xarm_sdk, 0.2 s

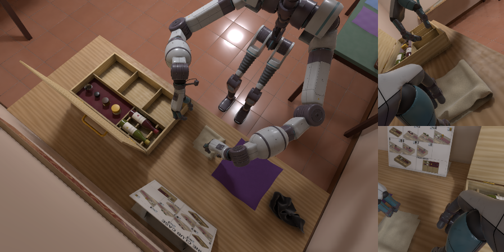R 780 -124 974, -23 43 -87, 97 -2 -26, 39, tips 21 28 153, 30 88 155, 5 88 154. L 838 123 871, 0 1 -100, 2 100 1, 34, tips 21 -31 153, 30 -85 155, 6 -85 155. Base. Camera 1327 168 2197, -37 -18 -91, -59 81 8
right.set_servo_cartesian([780.0, -123.7, 974.1, -163.3, -24.3, 81.8])
right.set_gripper_position(279)
right.move_thumb(21.1, 28.1, 152.9)
right.move_index(30.2, 87.6, 154.7)
right.move_middle(5.5, 87.6, 154.4)
left.set_servo_cartesian([837.6, 123.1, 870.7, 179.5, -0.1, 179.0])
left.set_gripper_position(242)
left.move_thumb(21.0, -30.9, 153.3)
left.move_index(29.8, -85.1, 154.8)
left.move_middle(5.7, -85.1, 154.5)
base.move(0.0, 0.0, 0.0)

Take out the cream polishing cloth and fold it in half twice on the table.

right.set_servo_cartesian([780.0, -123.8, 973.8, -163.3, -24.3, 81.8])
right.set_gripper_position(282)
right.move_thumb(21.3, 27.8, 152.9)
right.move_index(30.2, 87.7, 154.6)
right.move_middle(5.5, 87.8, 154.3)
left.set_servo_cartesian([842.4, 122.4, 863.7, 180.0, -0.1, 179.0])
left.move_thumb(21.1, -30.7, 153.3)
left.move_index(29.8, -84.8, 155.0)
left.move_middle(5.8, -85.2, 154.5)
